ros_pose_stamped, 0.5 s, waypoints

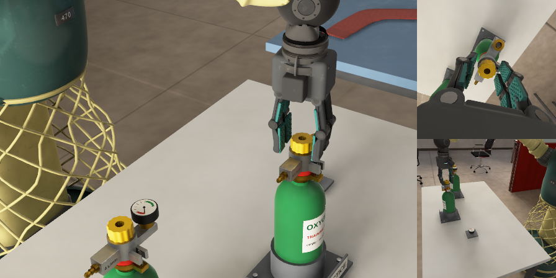R 912 -247 285, 0 0 -100, 100 8 0, 48. Camera 1220 -978 820, -45 70 -56, 85 52 -5
pose: {position: {x: 0.9120, y: -0.2471, z: 0.2852}, orientation: {x: -0.679, y: -0.735, z: 0.001, w: 0.000}}
gripper: {position: 0.0479}

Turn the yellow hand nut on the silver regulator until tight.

pose: {position: {x: 0.9116, y: -0.2457, z: 0.2857}, orientation: {x: -0.673, y: -0.739, z: 0.002, w: 0.000}}
gripper: {position: 0.0034}
